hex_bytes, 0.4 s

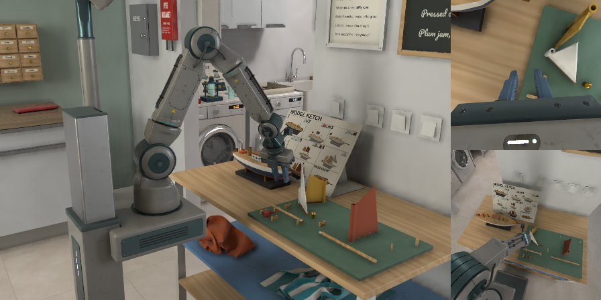R 199 558 1555, 23 93 30, 80 0 -60, 28. Camera 671, 0 28 96, 100 0 0

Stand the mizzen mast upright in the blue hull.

71D87E7CF9888B446CBFC
